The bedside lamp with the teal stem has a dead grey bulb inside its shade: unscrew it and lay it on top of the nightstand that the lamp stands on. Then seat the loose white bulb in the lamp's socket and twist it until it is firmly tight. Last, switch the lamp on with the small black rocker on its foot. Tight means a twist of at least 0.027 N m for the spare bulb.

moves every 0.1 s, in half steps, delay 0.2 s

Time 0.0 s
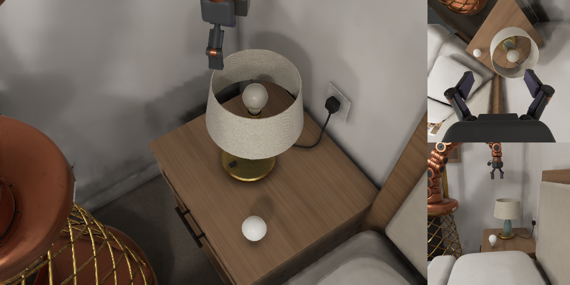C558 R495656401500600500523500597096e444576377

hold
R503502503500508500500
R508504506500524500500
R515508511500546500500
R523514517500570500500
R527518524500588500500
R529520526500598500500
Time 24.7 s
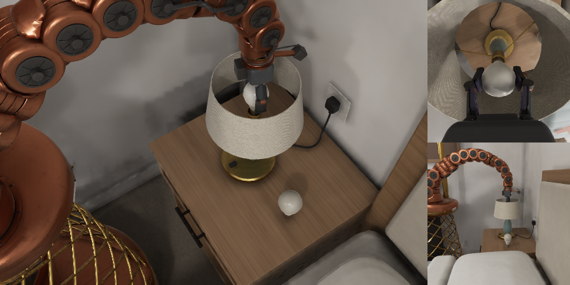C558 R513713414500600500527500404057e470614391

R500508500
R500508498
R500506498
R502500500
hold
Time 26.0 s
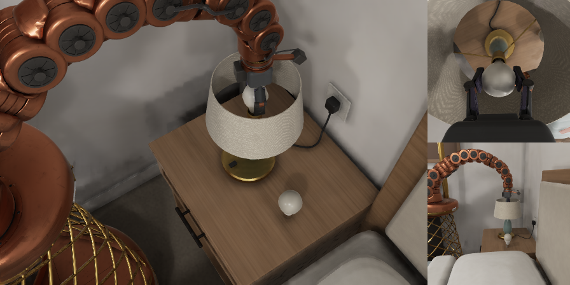C558 R512715414500600500514500401057e471615391

R501500498500614500500
R502500500500614500500
R502500500500614500500
R501500498500614500500
R501500498500614500500
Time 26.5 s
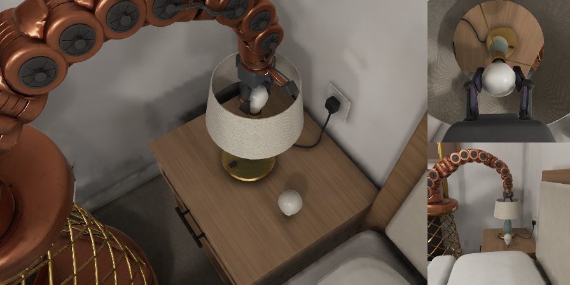C558 R512715414500600500423500436057e471616392

R501500498500614500500
R501500498500614500500
R501500498500614500500
R501500498500614500500
R501500498500614500500
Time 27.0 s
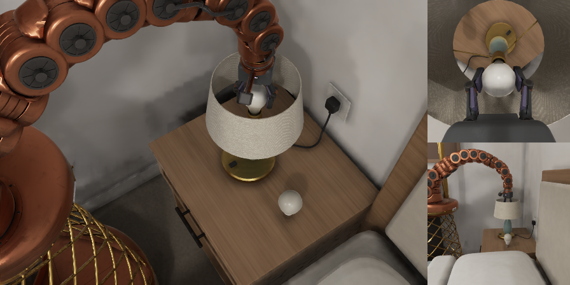C558 R512715414500600500406500535057e471616392

R501500498500614500500
R501500498500614500500
R501500498500614500500
R501500498500614500500
R501500498500614500500
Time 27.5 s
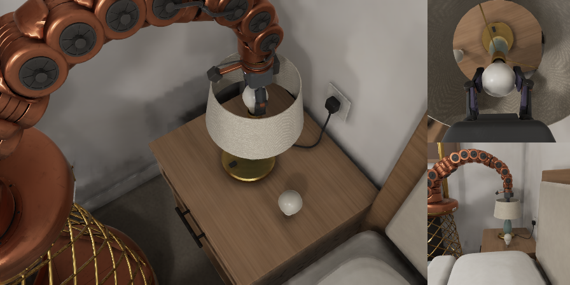C558 R512715414500600500483500598057e470616392

R501500498500614500500
R501500498500612500500
R501500498500614500500
R501502498500614500500
R501502498500614500500
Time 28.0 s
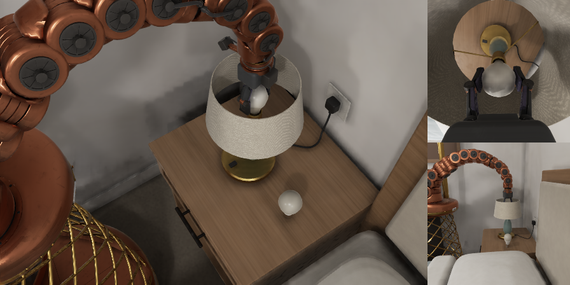C558 R512715414500600500582500557057e470616392

R501502498500614500500
R500502498500614500500
R500502498500614500500
R500502498500606500515
R500502498500566500512
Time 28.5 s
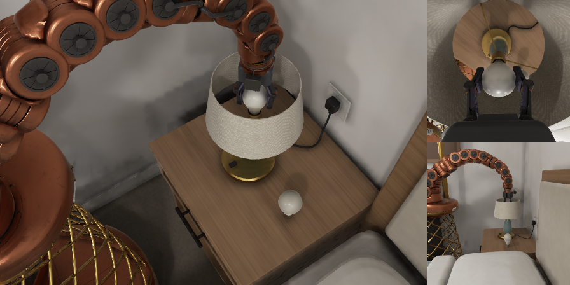C558 R512716414500600500594500467057e470617392

R500502498500524500500
hold
R500500500500492500500
R500498500500454500500
R500500500500412500500
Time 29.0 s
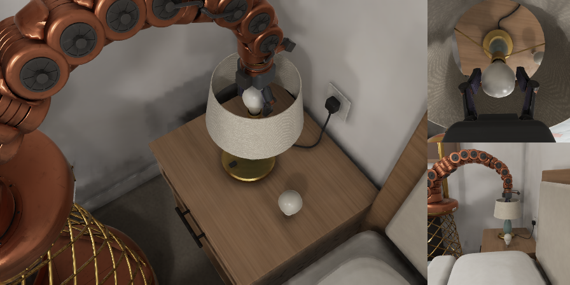C558 R512716414500600500567500425069e470617392

R500500498500390500500
R500500498500394500500
R500498500500434500500
R500500500500476500500
hold
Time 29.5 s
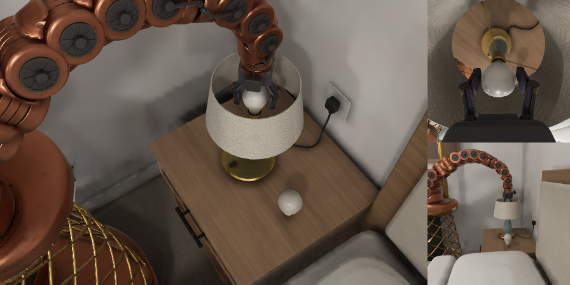C558 R512716414500600500599500488069e470617392

R500500500500500500486
hold
hold
hold
R500500498500504500500
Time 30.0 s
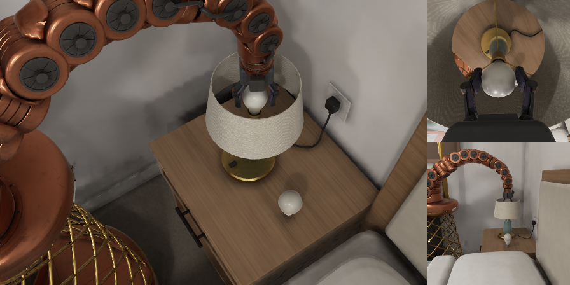C558 R513716414500600500600500499063e470617392

R500500498500526500500
R500500500500548500500
R500500500500558500500
R500500498500558500500
R500500498500550500500
